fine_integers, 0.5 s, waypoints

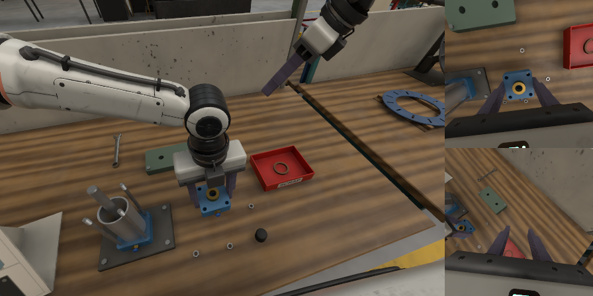R 539 -227 259, 35 35 -87, 70 -71 0, 50. L 361 -37 76, 0 0 -100, 9 -100 0, 72. Base. Camera 148 -16 493, 66 -14 -74, -20 -98 0
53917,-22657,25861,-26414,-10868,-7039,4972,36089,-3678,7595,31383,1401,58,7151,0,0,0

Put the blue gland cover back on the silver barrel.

53928,-22604,25910,-26339,-10924,-7052,4972,35179,2865,20018,31377,1407,-54,5525,-61,0,0
